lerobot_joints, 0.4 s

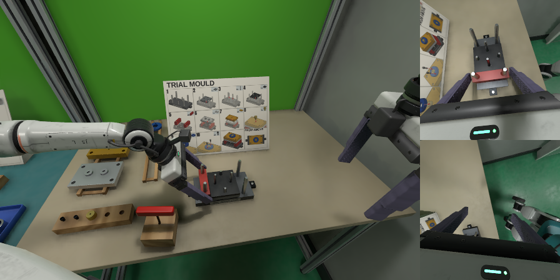R joints 111 38 -96 97 -72 95 -41, 461 -170 221, 0 0 -100, -99 -16 0, 128. L joints 77 68 -92 119 -96 45 -9, 452 174 53, 29 -49 -82, -86 -51 0, 114. Torso joints 381. Base. Camera 149 32 510, 71 29 -64, 38 -93 0
{"right_j1.pos": 111.4, "right_j2.pos": 37.9, "right_j3.pos": -96.1, "right_j4.pos": 96.8, "right_j5.pos": -72.4, "right_j6.pos": 95.0, "right_j7.pos": -40.7, "right_grip.pos": 100, "left_j1.pos": 76.5, "left_j2.pos": 68.0, "left_j3.pos": -92.2, "left_j4.pos": 119.2, "left_j5.pos": -96.5, "left_j6.pos": 45.4, "left_j7.pos": -9.4, "left_grip.pos": 89, "t1.pos": 380.8, "forward.pos": 0.0, "left.pos": 0.0, "turn_left.pos": 0.0}

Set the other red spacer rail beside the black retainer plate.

{"right_j1.pos": 111.4, "right_j2.pos": 37.9, "right_j3.pos": -96.1, "right_j4.pos": 96.8, "right_j5.pos": -72.4, "right_j6.pos": 95.1, "right_j7.pos": -40.7, "right_grip.pos": 100, "left_j1.pos": 78.3, "left_j2.pos": 68.5, "left_j3.pos": -90.7, "left_j4.pos": 120.3, "left_j5.pos": -94.5, "left_j6.pos": 48.1, "left_j7.pos": -9.0, "left_grip.pos": 89, "t1.pos": 380.7, "forward.pos": 0.0, "left.pos": 0.0, "turn_left.pos": 0.0}
